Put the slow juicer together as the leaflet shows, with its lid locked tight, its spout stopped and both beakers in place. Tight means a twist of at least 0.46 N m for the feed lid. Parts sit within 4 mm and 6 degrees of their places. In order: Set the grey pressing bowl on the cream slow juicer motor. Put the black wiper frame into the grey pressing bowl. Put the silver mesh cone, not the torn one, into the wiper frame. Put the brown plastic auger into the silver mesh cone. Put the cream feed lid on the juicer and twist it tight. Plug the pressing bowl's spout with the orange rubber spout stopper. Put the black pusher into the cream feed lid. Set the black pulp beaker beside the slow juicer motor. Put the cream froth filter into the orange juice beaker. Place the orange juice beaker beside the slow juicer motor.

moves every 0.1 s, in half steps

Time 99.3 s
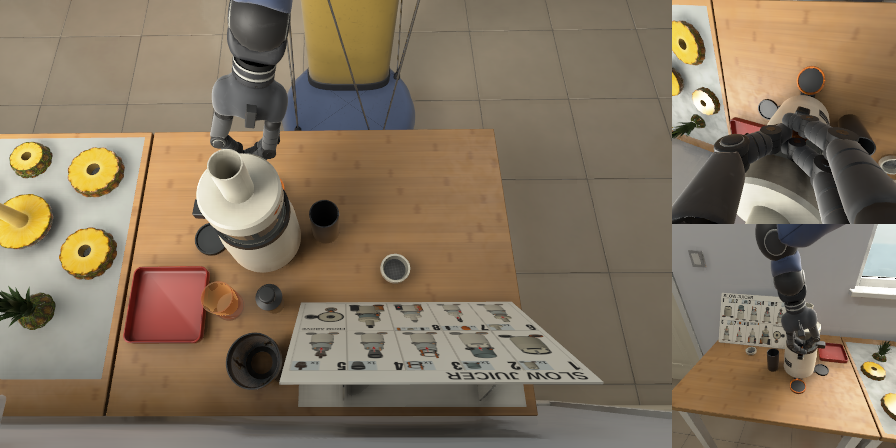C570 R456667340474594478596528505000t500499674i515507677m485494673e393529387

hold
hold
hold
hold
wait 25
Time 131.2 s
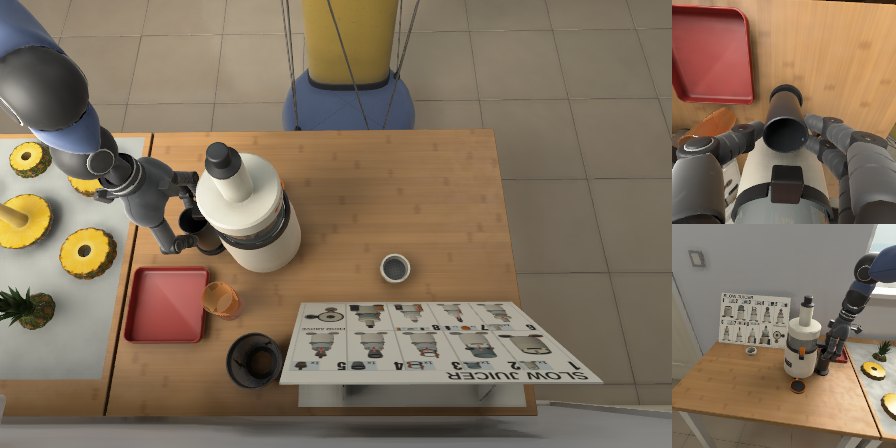C570 R430687318521598500501500600049t500464676i515535677m485536678e348567400

R505516504503500503500
R505518504
R503512503
R503504503
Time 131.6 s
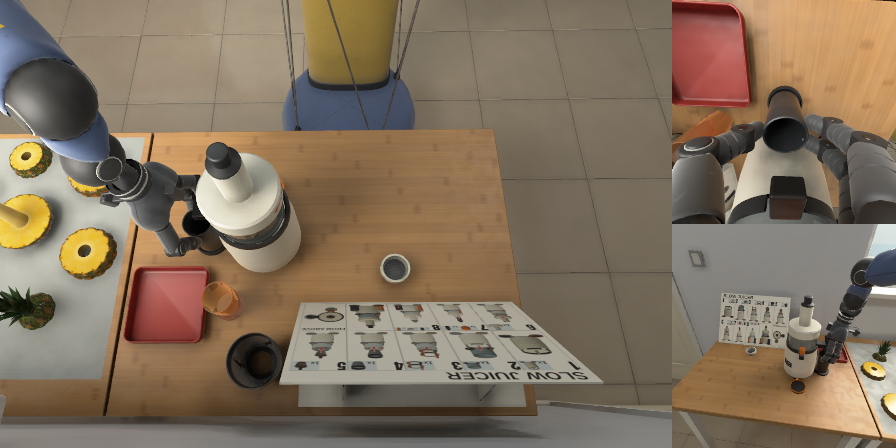C570 R430691318519598501501498600049t500464676i515535677m485536678e349568398

R503500503
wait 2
Rt500509498i500492498m500491498
Rt500503500i500497500m500497500
Rt500499500i500501500m500501500
Rt500498500i500502500m500502500
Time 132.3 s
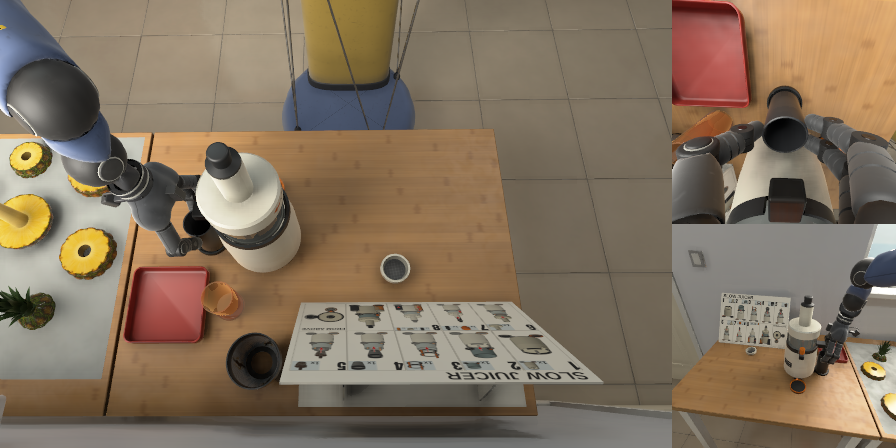C570 R430691318519598501501498600052t500462676i515537678m485537678e349568398

Rt500497500i500504500m500504500
Rt500496500i500504500m500504500
Rt500489500i500511500m500510500
Ri500509500
Rt500493500
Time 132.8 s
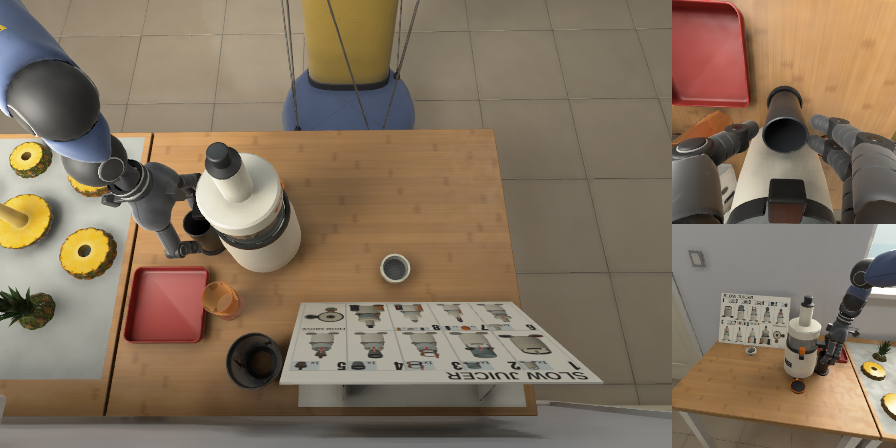C570 R430691318519598501501498600066t500455676i515543678m485543678e349569398

hold
hold
hold
R499478502
R496456501
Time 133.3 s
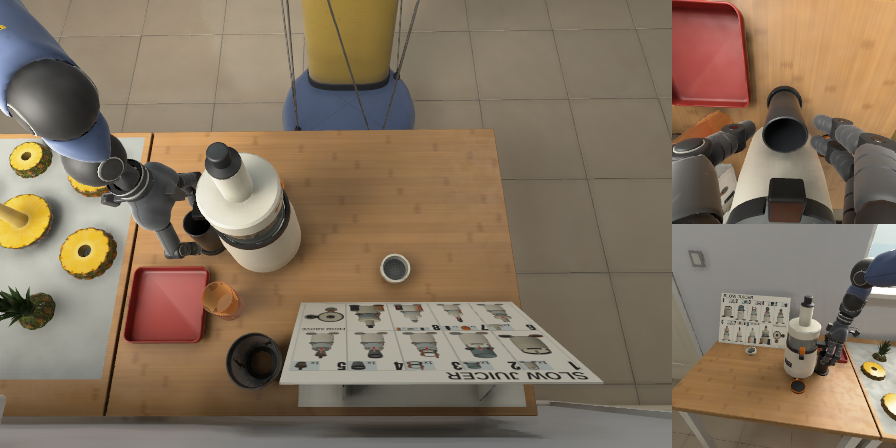C570 R430691318519598501501498600074t500451676i515547678m485548678e349568398

R490432499499502502500
R485418496501504502500e500464516
R484406483502508501500e507458512
R488400468501512502500t500499500i500501500m500501500e515456504
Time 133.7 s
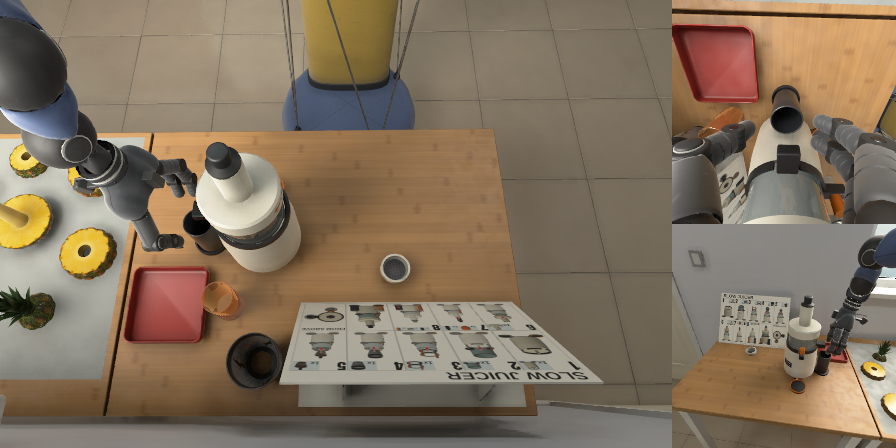C570 R427674317519598501504498600074t500451676i515547678m485548678e349561402

R494402446501520504500e530458488
R503408428500530506500e547462472
R519422416500536506500e564468456
R537438411500536506500e580474444
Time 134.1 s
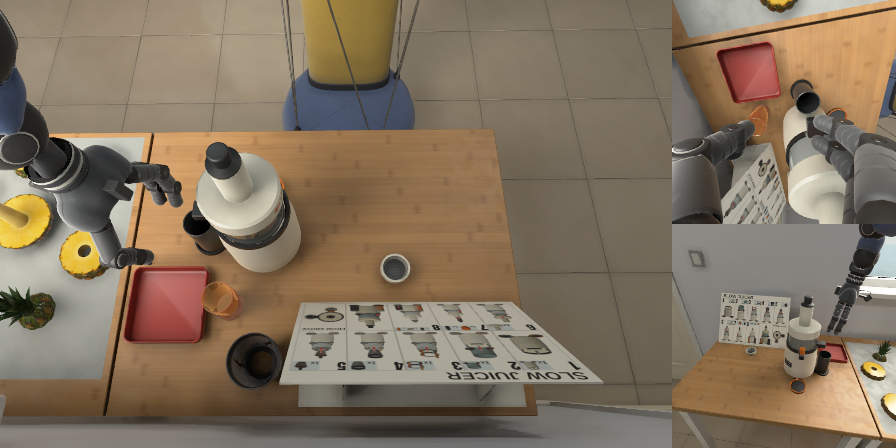C570 R427656302516599498524498597075t500450676i515548678m485548678e357552398

R562454413500536506500e591482434
R582466423500536506500e599490430
R600482439500534506500e600498431
R611498452500532506500e599508434
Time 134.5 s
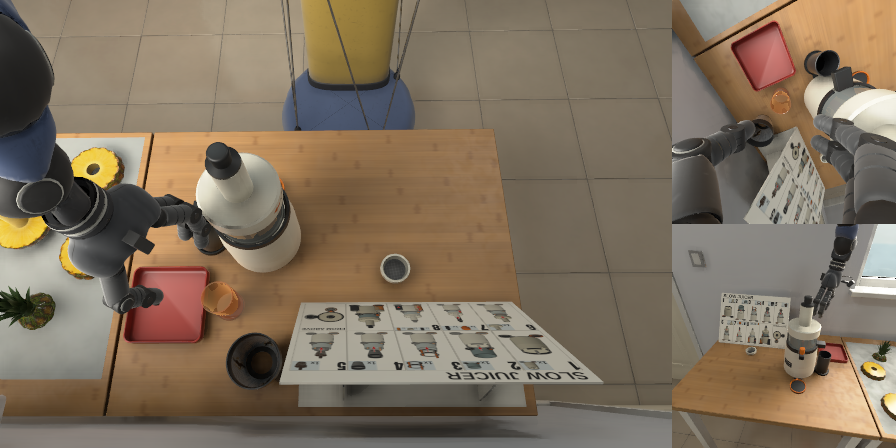C570 R442649285512599496548498588075t500450676i515548678m485548678e377548384

R614512472501534504500e591516442
R611524488501534504500e582516452
R610534508501532504500e577504463
R611542521501528504500t500499500i500501500m500501500e572506466
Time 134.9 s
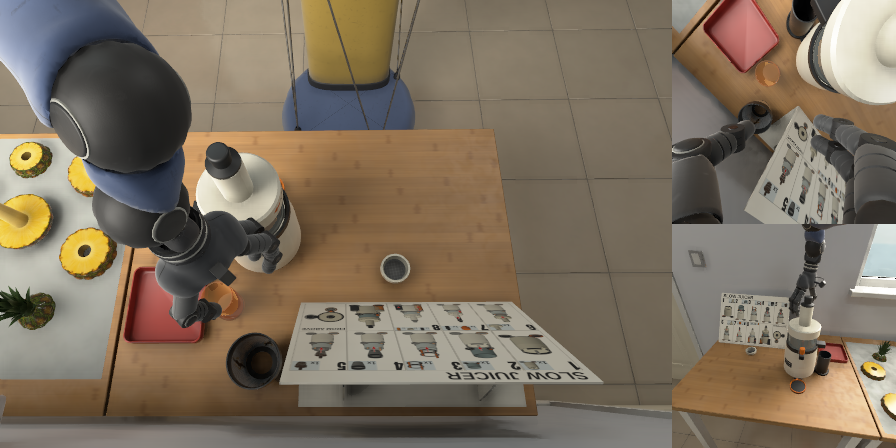C570 R462653281508600496565498576075t500450676i515548678m485548678e395549374

R606546528501524502500e561520467
R600548530501524502500
R596548535502522501500
R597550540502522501500
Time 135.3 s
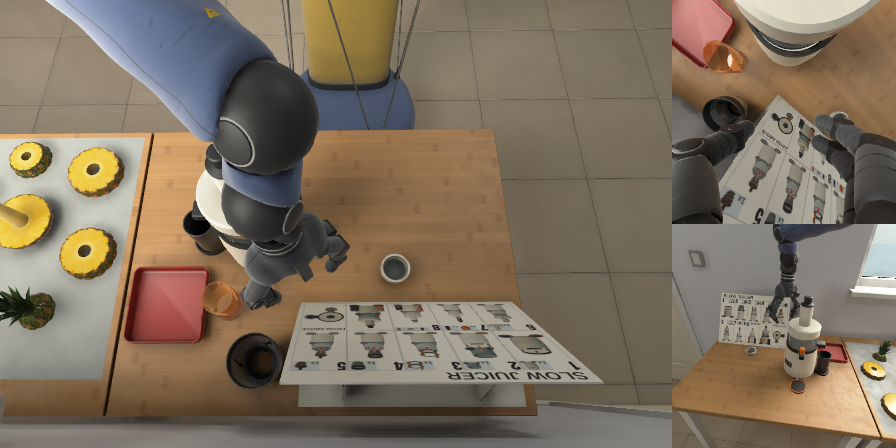C570 R486664287504600496580499561077t500449676i515549678m485549678e407554367

R598554542502522501500
R597556540501524502500i500501500m500501500e564540470
R595556539501524502500e570540472
R591556538504526501500e568546473
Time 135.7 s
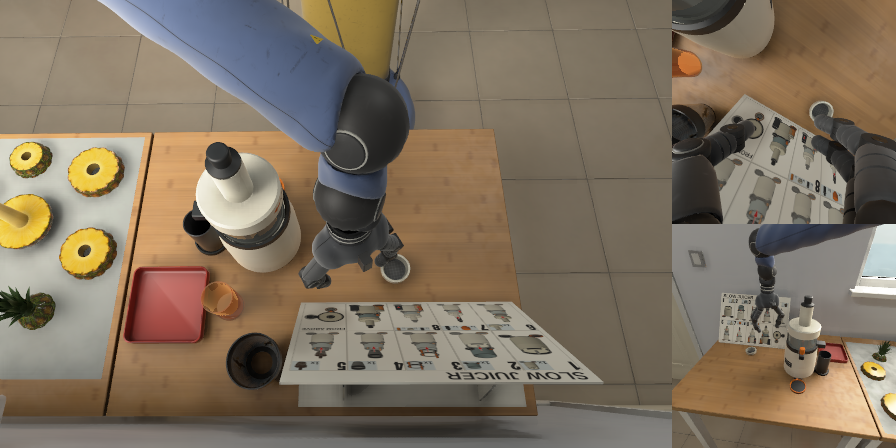C570 R506676294502600497589500546077t500449676i515549678m485549678e420561361

R585562538504528501500
R577566536504528501500
R565570529502522501500
R548566520502516501500
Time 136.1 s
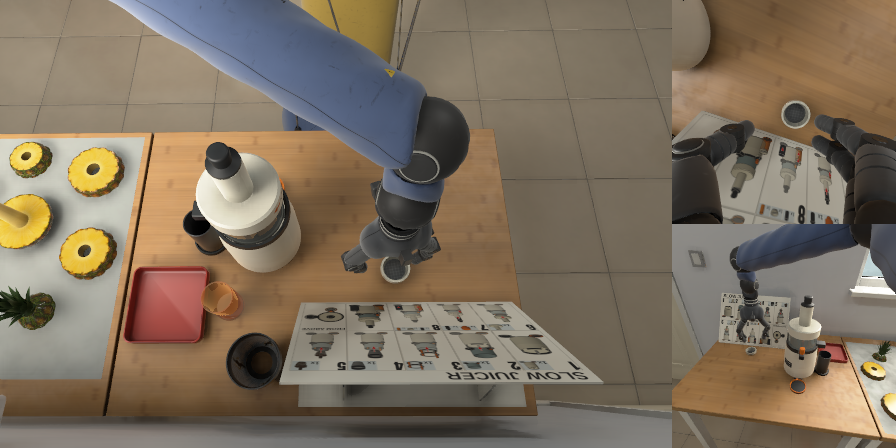C570 R520689300501600500595500530077t500449676i515549678m485550678e432573356

R528552510500508500500
R515536504
R504518501
R502504501
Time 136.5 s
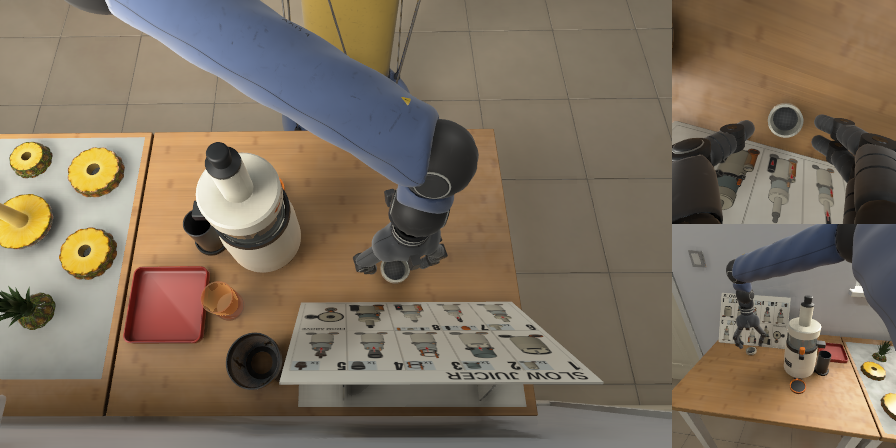C570 R526700302500600500597500525077t500449676i515549678m485550678e436579354

hold
hold
R504510501e509506498
R506524502
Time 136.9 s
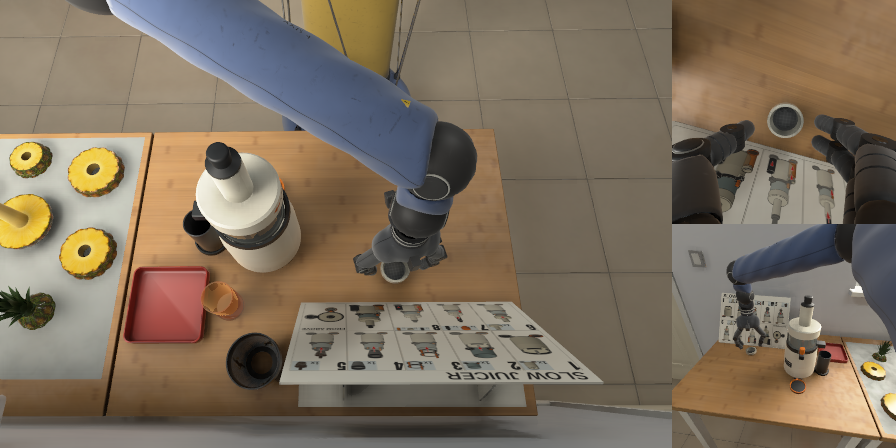C570 R526700301500600500597500525077t500449676i515549678m485550678e436579354

R506538500
R504544499
R502538501
R501524502
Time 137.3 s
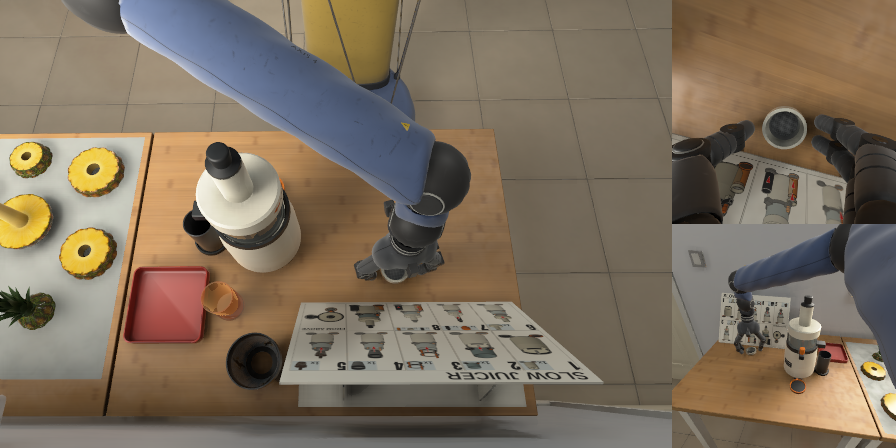C570 R526709301500600500597500525077t500449676i515549678m485550678e438584353

R501510502
hold
hold
Rt500504500i500496500m500496500
Rt500512500i500488500m500488500
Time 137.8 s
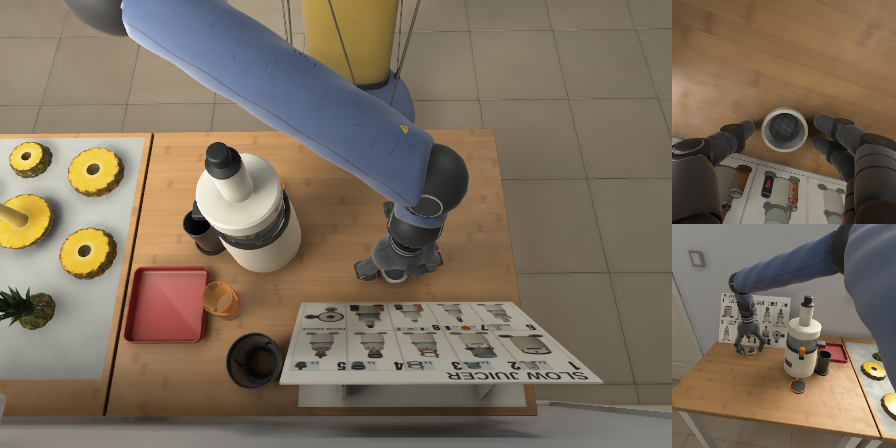C570 R526710301500600500597500525074t500451676i515548678m485548678e438586353

Rt500512500
Rt500512500i500488500m500488500
Rt500512500i500489500m500488500
Rt500510500i500489500m500489500
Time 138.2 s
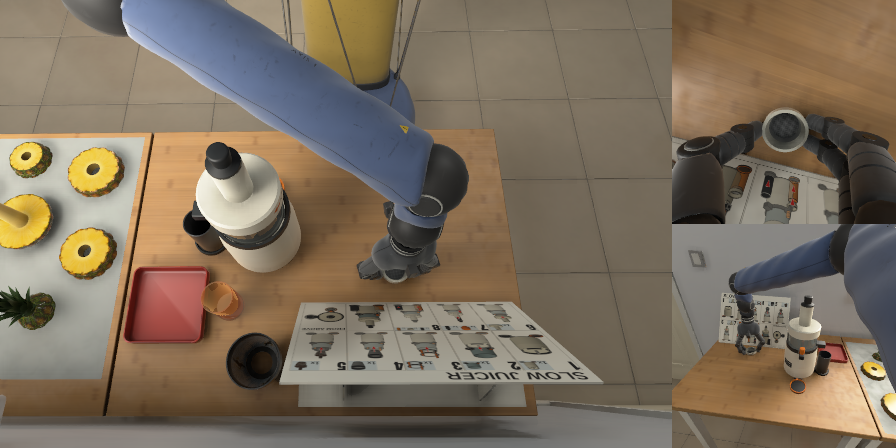C570 R526710301501600500597500525051t500463677i515537678m485535678e438586353

Rt500503499i500498499m500499499
Rt500507497i500495498m500497498
Rt500511496i500492497m500494497
hold
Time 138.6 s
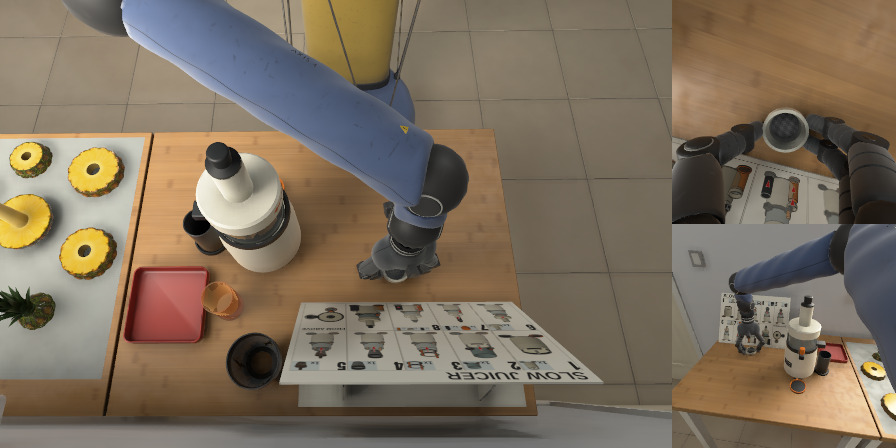C570 R526711301500600500597500525050t500463676i515537678m485535677e438586353

Rt500512498i500490499m500492499
hold
hold
R499480502i500489498
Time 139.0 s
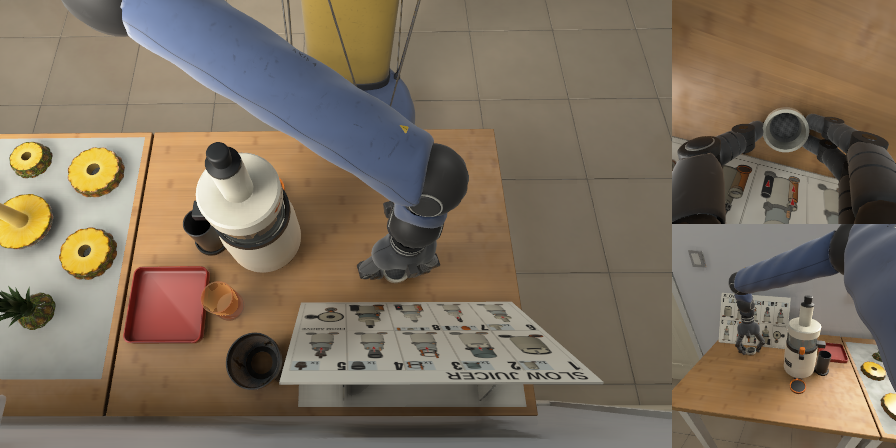C570 R526710301500600500597500525050t500464676i515537678m485535678e438586353

R492458500
R471436492e475462508
R446424485e459452511
R422422480e442452515
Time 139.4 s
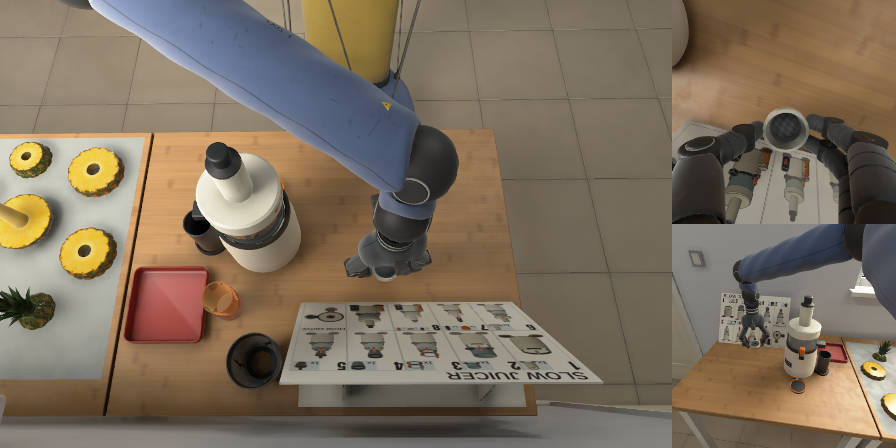C570 R518697299501600499597500525050t500464677i515537678m485535678e432578355

R410428479e431460518
R404438473e435468517
R403446469e441470519
R406452465e451472518
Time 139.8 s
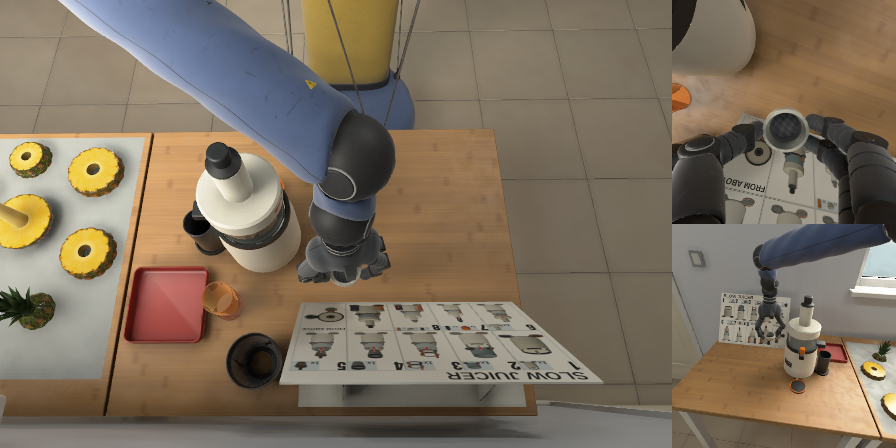C570 R498685293501600499597499525050t500464677i515537678m485535678e417569359

R406456463e463456521
R405458469e460454524
R398460478e449466525
R394464485e444482524
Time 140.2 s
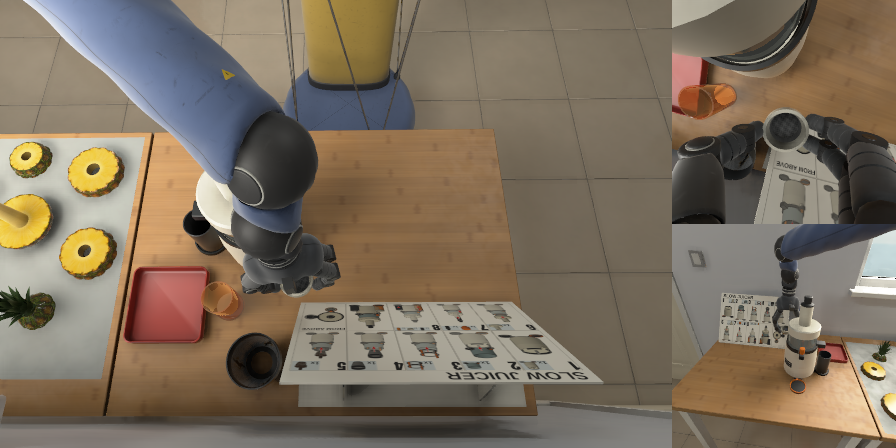C570 R477677287501600500597499525050t500464677i515537678m485535678e406560365

R388468483e441488525
R386478485e442494523
R385494487e442504521
R397516490e450516515
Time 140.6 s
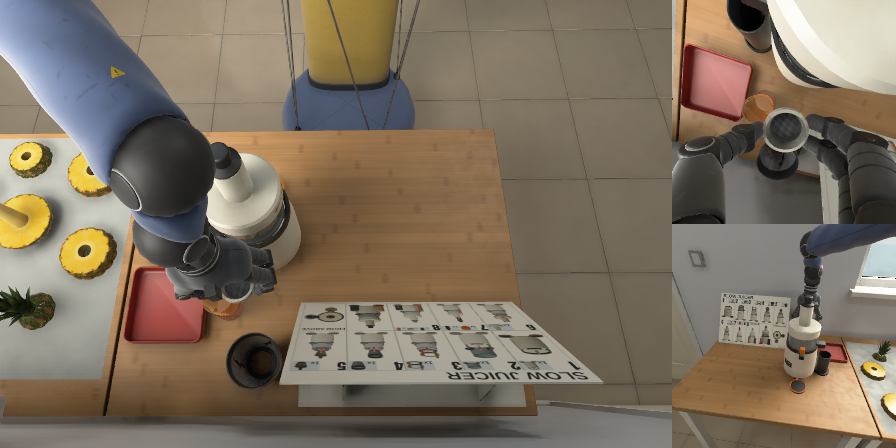C570 R453675284501600500597499525050t500464677i515537678m485535678e393558371

R415536491
R448540494e476538497
R480530498e488536492
R497514503
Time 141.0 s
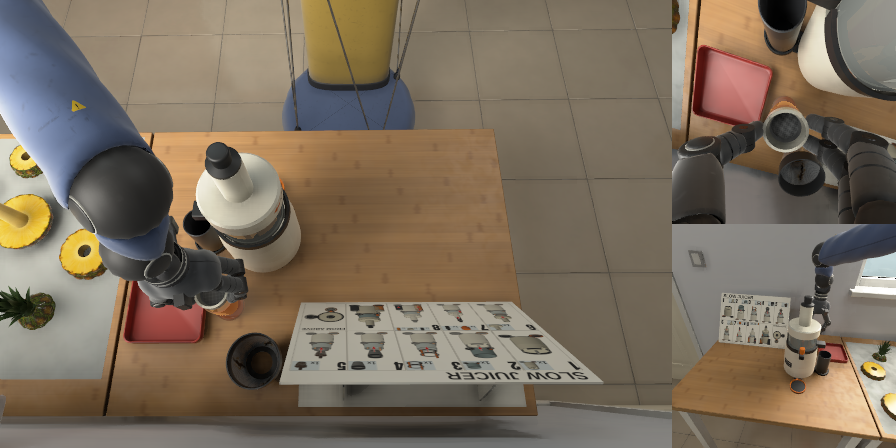C570 R443682283501600500597499525050t500464677i515537678m485535678e386563372

hold
R503496503
hold
hold
hold
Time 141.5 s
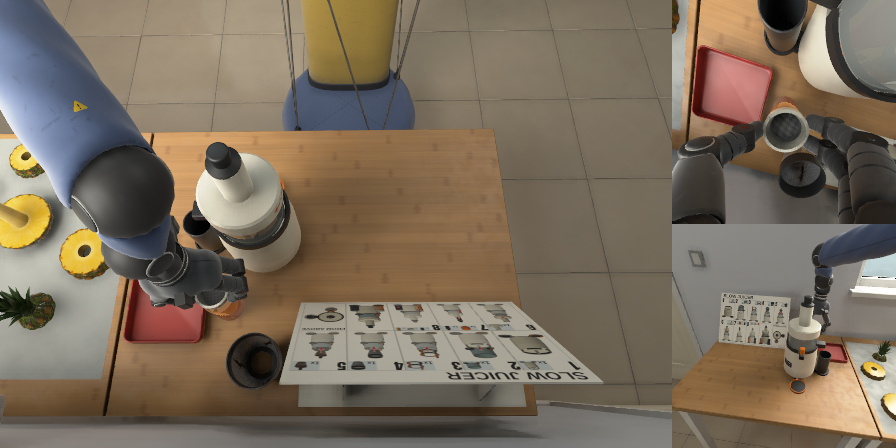C570 R443683283501600500597500525050t500464677i515537678m485535678e386564372

R502496501
hold
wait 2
R504506499504500501500
R507516498506500500500
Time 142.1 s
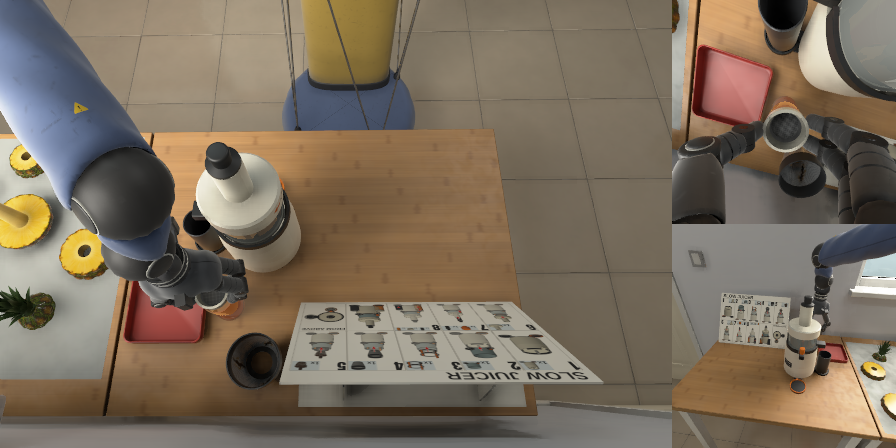C570 R443683283500600501597499525050t500464677i515537678m485535678e387564372

R507522498
R502520501
R501514502
R501512502
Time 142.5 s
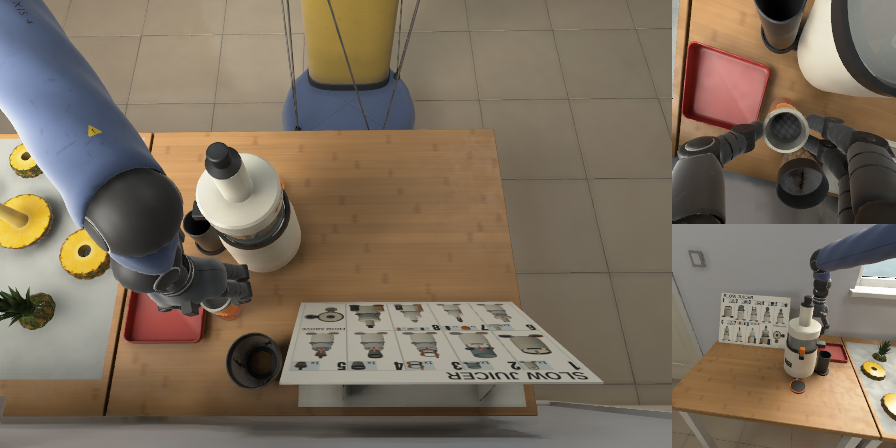C570 R444688283501600503597498525050t500464677i515537678m485535678e388567370

hold
hold
hold
hold
Rt500506499i500495499m500496499
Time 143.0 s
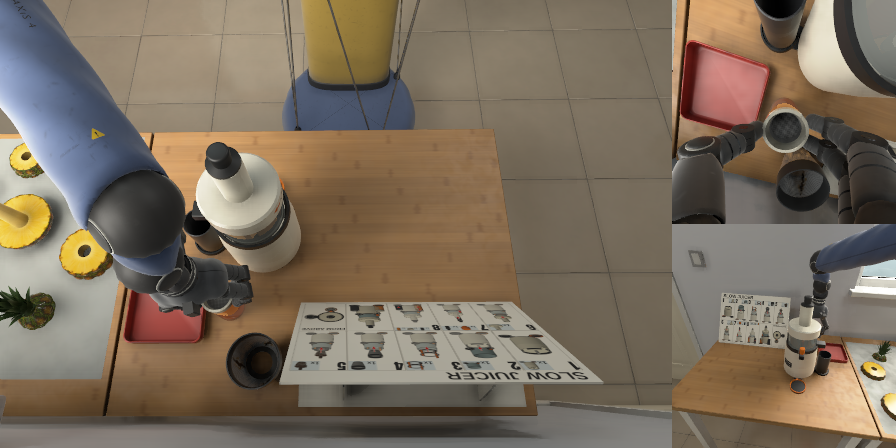C570 R444688282501600503597499525049t500464677i515537678m485535678e388568370

Rt500499500i500499500m500499500
Rt500498500i500502500m500502500
Rt500497500i500503500m500503500
Rt500497500i500504500m500504500
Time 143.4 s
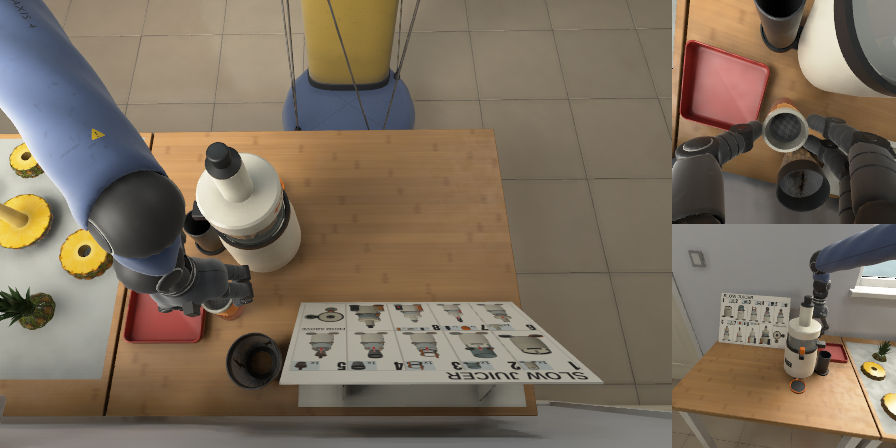C570 R444689282501600503597499525054t500461677i515539678m485537678e388568370

R501498502t500492500i500508500m500508500
Rt500489500i500510500m500511500
Ri500508500
hold
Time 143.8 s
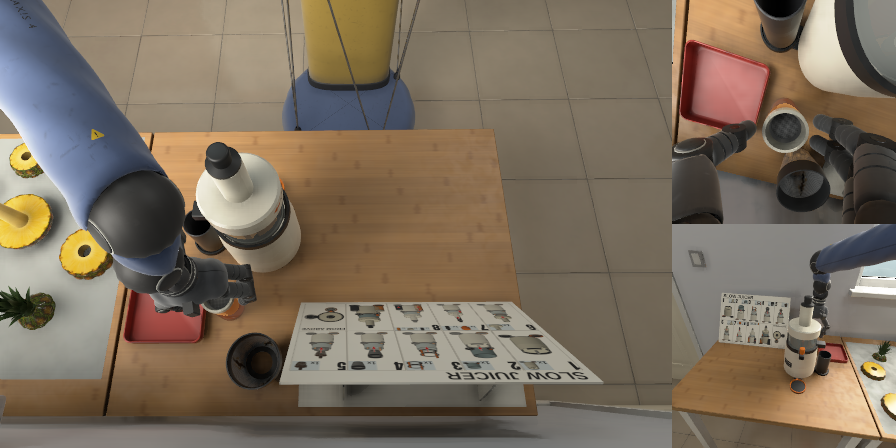C570 R444689283501600503597499525074t500451677i515548678m485547678e388568370

hold
hold
hold
R501508504486500498500
R500520506472500494500
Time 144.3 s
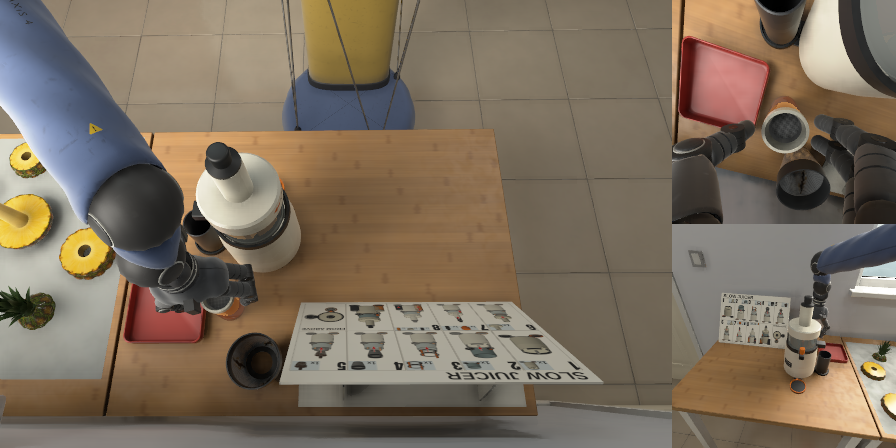C570 R443690282501600497597500525076t500450677i515549678m485549678e386568371

R497522512469502491500
R500514508473500492500
R503506505483500495500
R503502503
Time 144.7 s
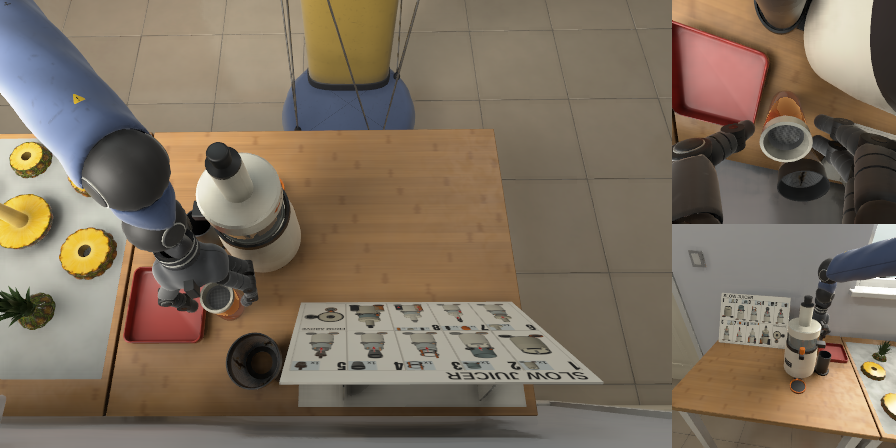C570 R443693283505598481597500525076t500450677i515549678m485549678e373571377

hold
Rt500504500i500496500m500496500
Rt500512500i500488500m500488500
Rt500512500i500488500m500488500
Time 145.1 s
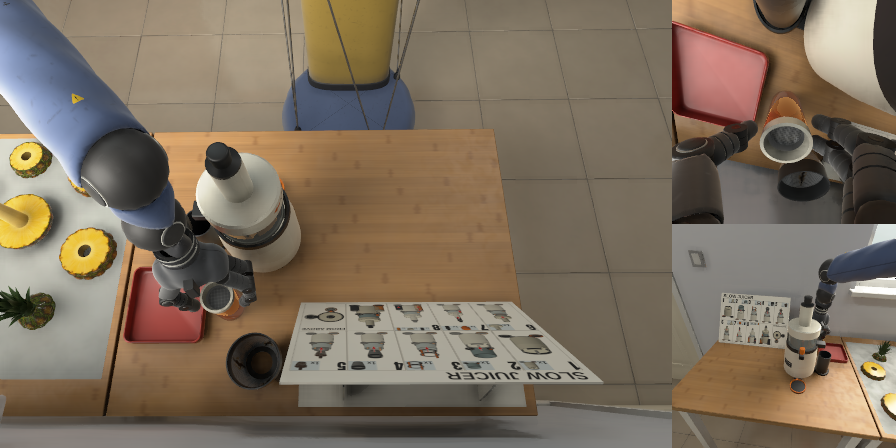C570 R443694283505598481597500525069t500454677i515545678m485545678e372572378

Rt500512500i500488500m500488500
Rt500512500i500488500m500488500
Rt500501500i500499500m500499500
Rt500505498i500497499m500498499
Rt500511496i500493497m500494497
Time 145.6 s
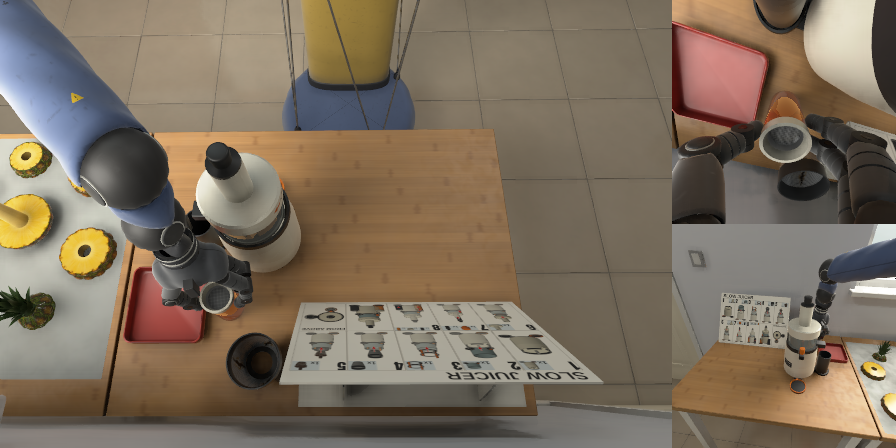C570 R443693283505598481597499525052t500462677i515537679m485536679e372572378

Rt500514496i500490497m500491497
Rt500512497
Rt500513497i500488498m500489498
hold
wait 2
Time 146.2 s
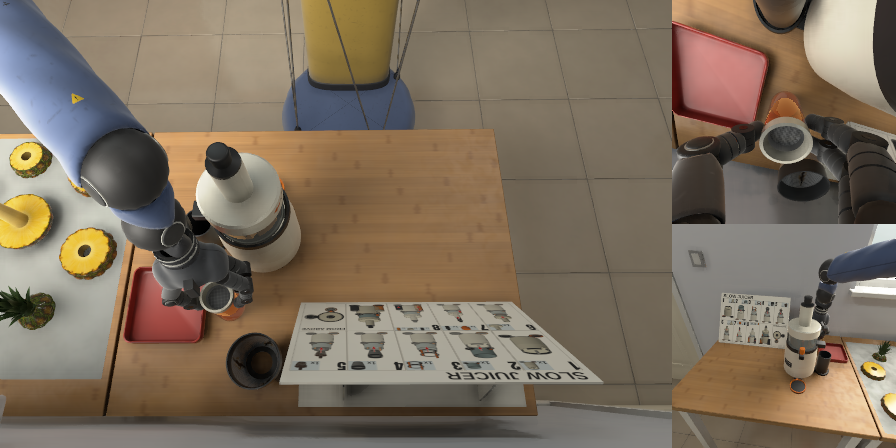C570 R443694283505598481597499525049t500464676i515536678m485535678e372572378

R499478502e499490504
R492456506e495476511
R473430515500504500500
R453416528500506500500
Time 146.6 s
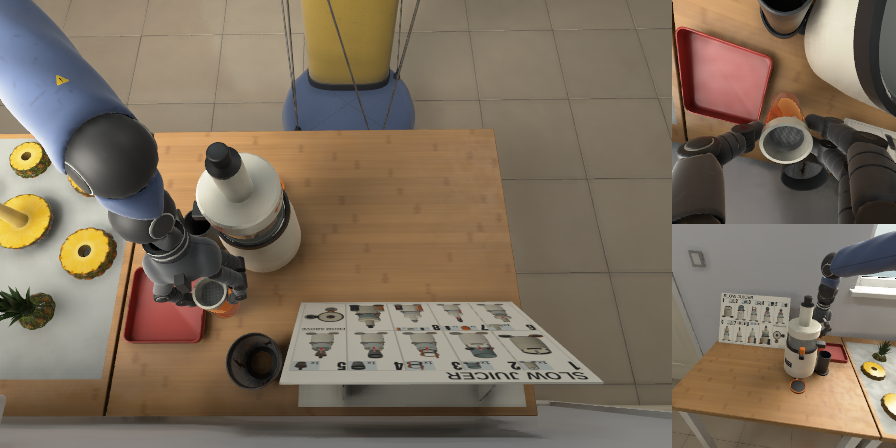C570 R441686284505598481597499524049t500464676i515536678m485535678e370567381

R434420544500506500500
R423434553500506500500e433476562
R419454560502506501500e432484564
R420466563502506501500e432494566
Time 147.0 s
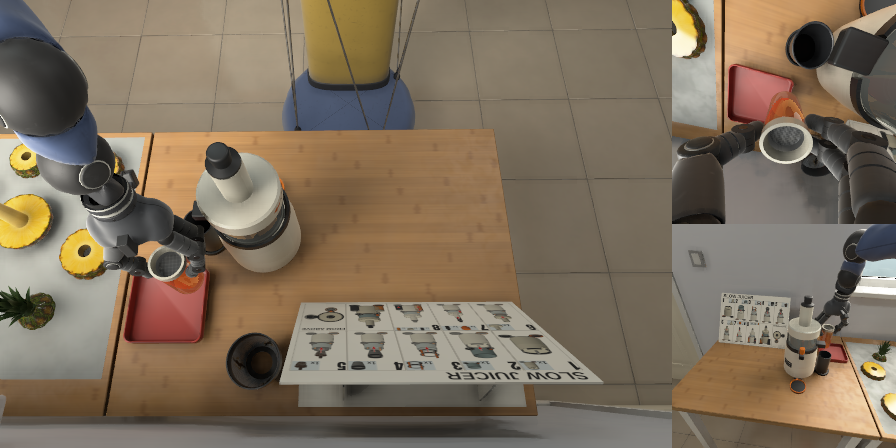C570 R425672295505598480598499519049t500464676i515536678m485535678e356561395

R425474575501506502500e431500570
R435474586502506501500e429504576
R450478598502506501500e431508576
R468488607502508501500e438512572
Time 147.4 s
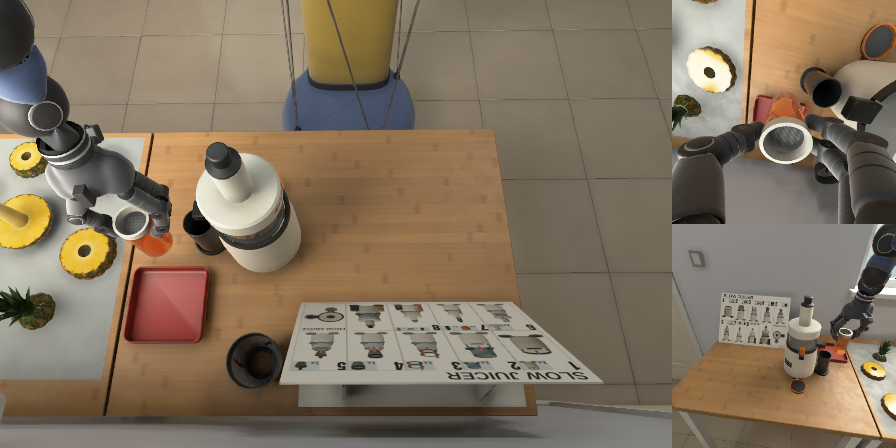C570 R411668312504598480599499515049t500464676i515536678m485535678e341561411

R502500611501508502500e456510554
R532510607502508501500e474510532
R561518594502506501500e494506507
R576524586502506501500e508504486
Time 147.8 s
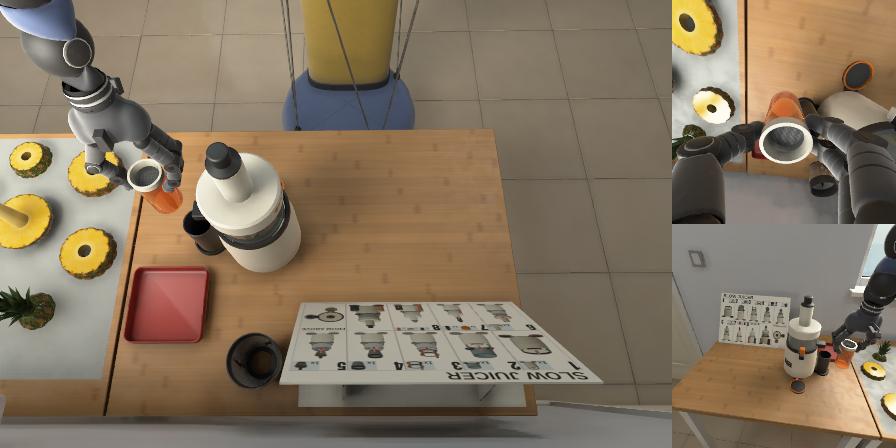C570 R416670333502598479600500509049t500464676i515536678m485535678e335562420

R582532579502506501500e518502472
R579534574502506501500e525504463
R582534571502504499500e530504459
R588530564502504499500e539500449
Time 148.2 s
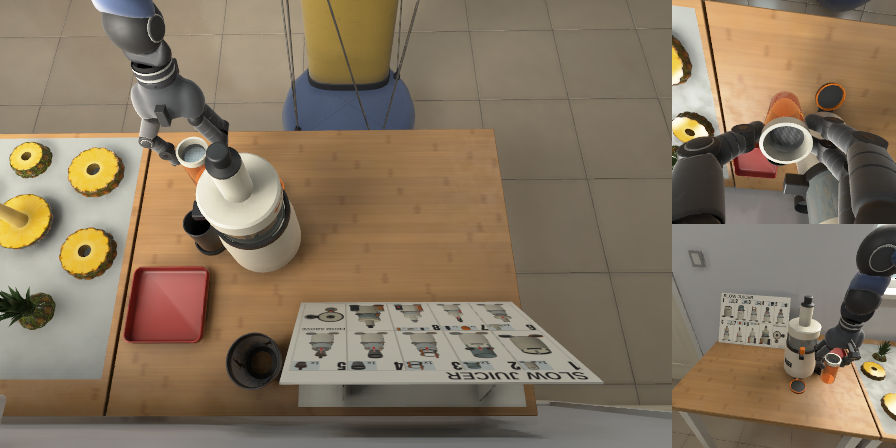C570 R433677348501598479600500505049t500464676i515536678m485535678e340562412

R593534555502504499500e555498437
R594536543501506498500e566500429
R583530521500506500500
R571518497500506500500
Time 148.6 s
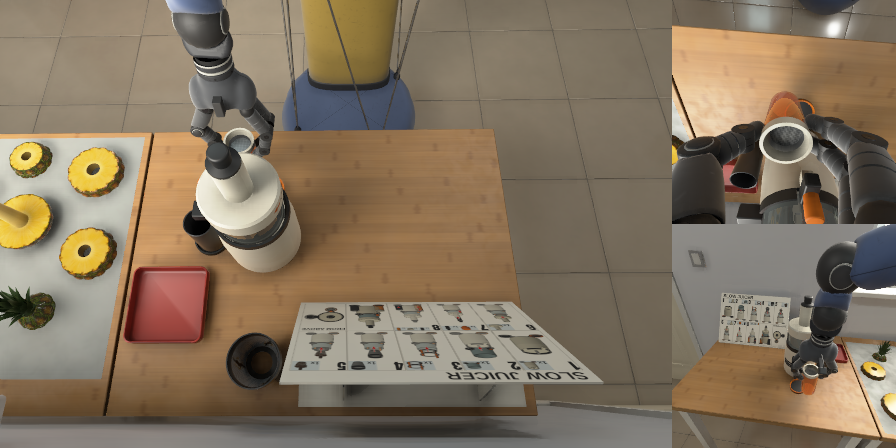C570 R451685356500598480600500501049t500464676i515536678m485535678e355560396

R552514477501504498500
R536510467501502498500
R517506467
R508502473e505504495
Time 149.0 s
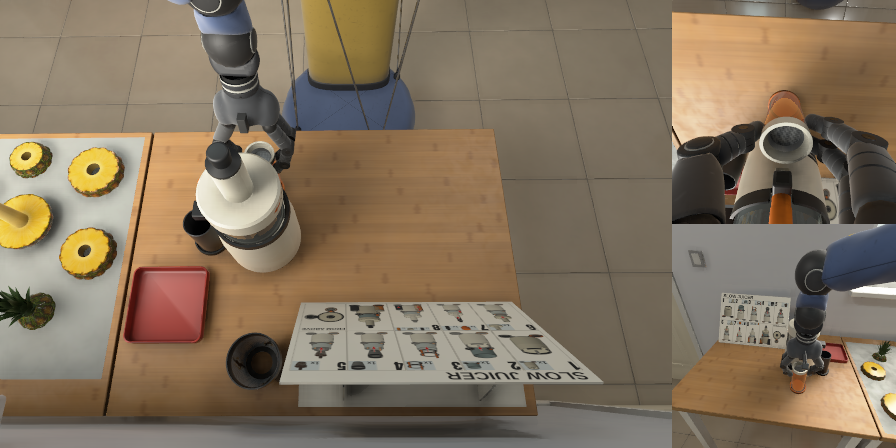C570 R459687351500598480600500499049t500464676i515536678m485535678e363562388

R504498485
hold
hold
hold
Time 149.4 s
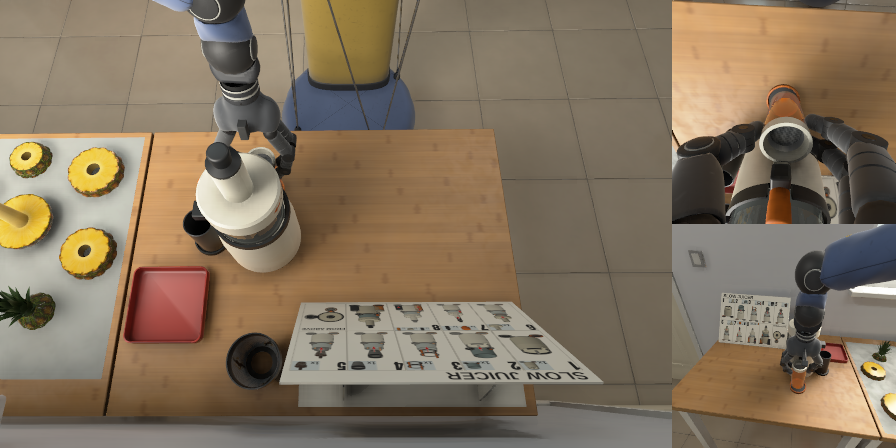C570 R459688348500598480600500499049t500464676i515536678m485535678e363561388

R496508501501500498500
R490520499
R492522500501500498500
R498516501
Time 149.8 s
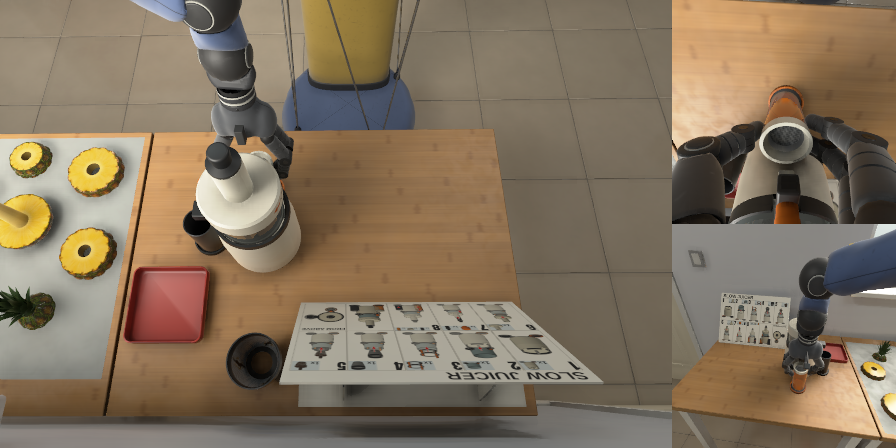C570 R458691347501598481600499499049t500464676i515536678m485535678e361564388

R501508502
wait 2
Rt500510498i500491498m500493499
Rt500503500i500497500m500497500
Rt500499500i500501500m500501500
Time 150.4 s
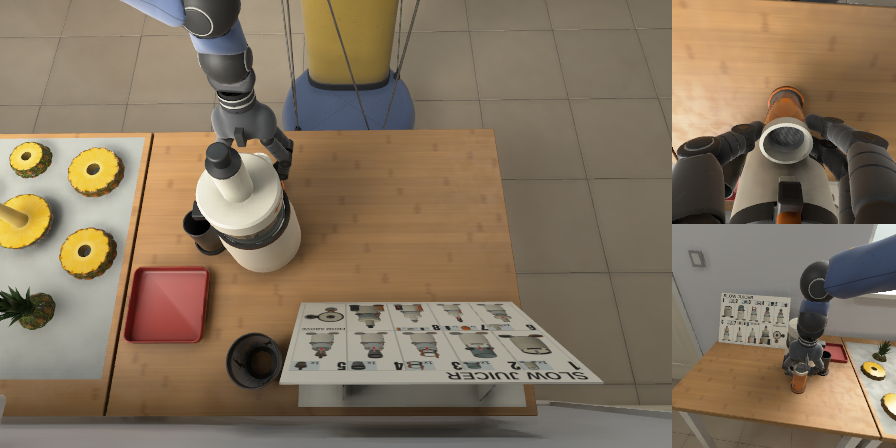C570 R458692347501598481600498499050t500463676i515537678m485536678e361565388

Rt500498500i500502500m500502500
Rt500497500i500503500m500503500
Rt500496500i500504500m500504500
Rt500489500i500510500m500511500
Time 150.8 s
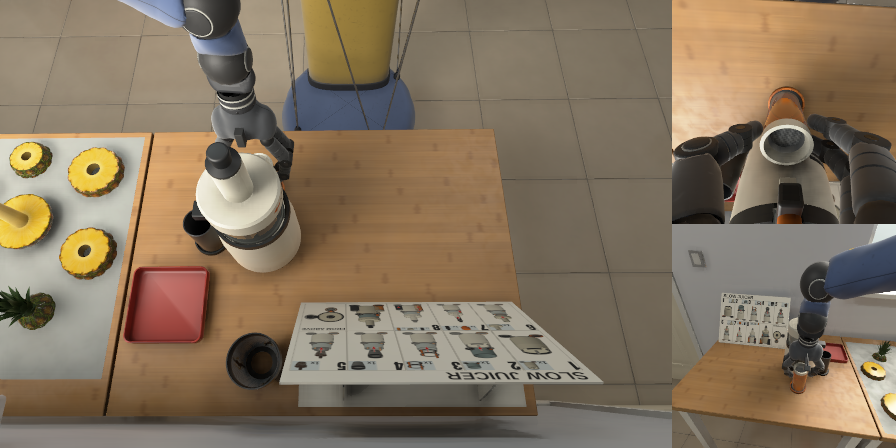C570 R458693347501598481600498499057t500460676i515540678m485539678e361565388

hold
Ri500506500m500507500
Rm500503500
hold
hold
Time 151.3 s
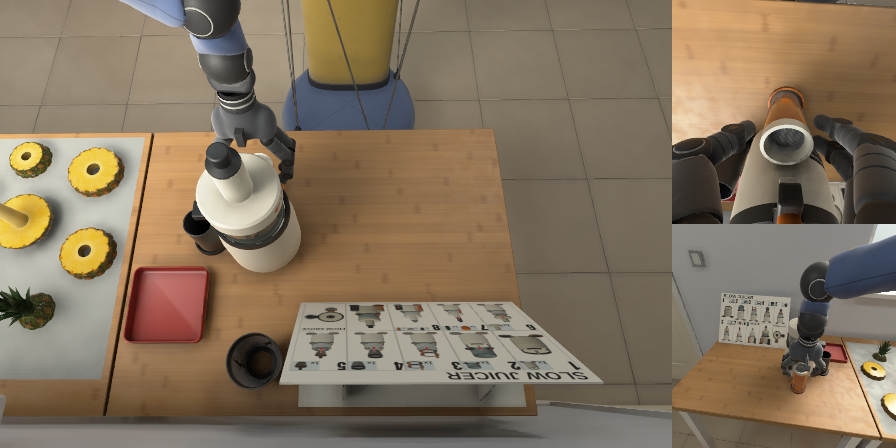C570 R458693347501598481600498499074t500451676i515547678m485548678e361565388

R501480504
R500460508
R500442515e488470521
R501434519t500497500i500504500m500503500e489462524
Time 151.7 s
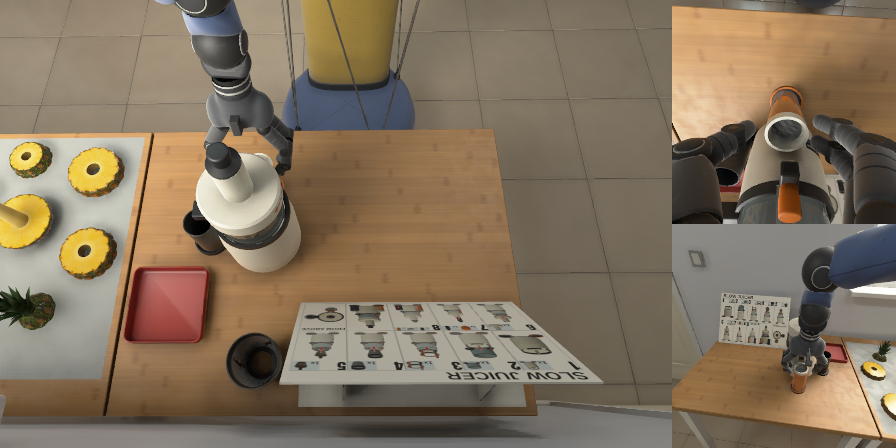C570 R457684349502598480600498499074t500451676i515547678m485548678e360562391

R503422528e485456531
R502414538t500496500i500504500m500504500e483454537
R499410548t500495500i500505500m500505500e482452543
R497410555t500496500e479452546
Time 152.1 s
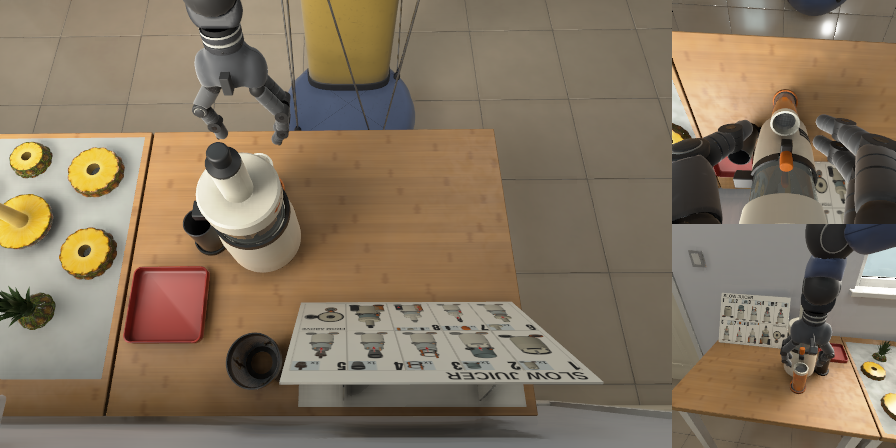C570 R457667357502598480600498499084t500446676i515553678m485552678e357551398

R500418558t500494500i500506500m500506500e481458545
R501430554t500497500i500503500m500504500e485462539
R503450540t500496500i500504500m500504500e491466533
R503466526e497470526
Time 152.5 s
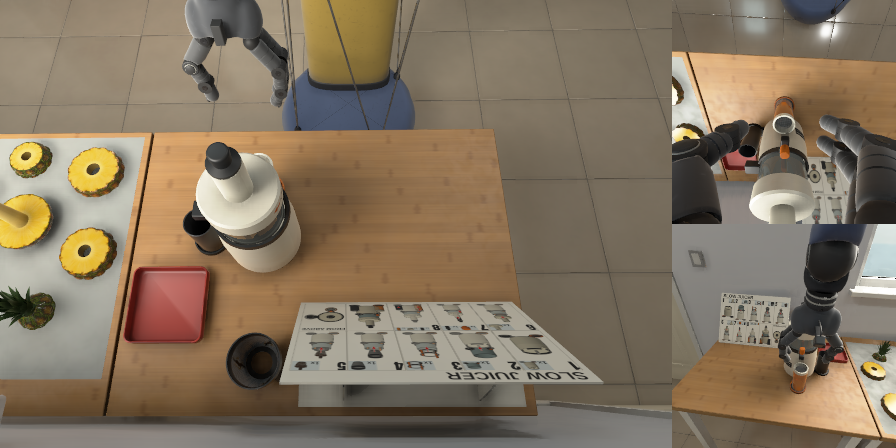C570 R457654367502598480600498499093t500441676i515557678m485557678e355541407

R503482513e498484516
Re496496507
hold
hold
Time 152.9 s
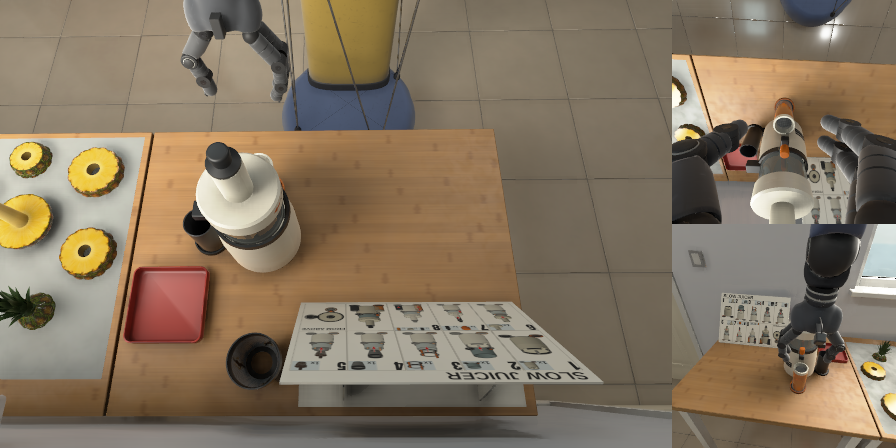C570 R457653368501598480600498499095t500440676i515558678m485558678e356538408

R503498503
hold
hold
hold
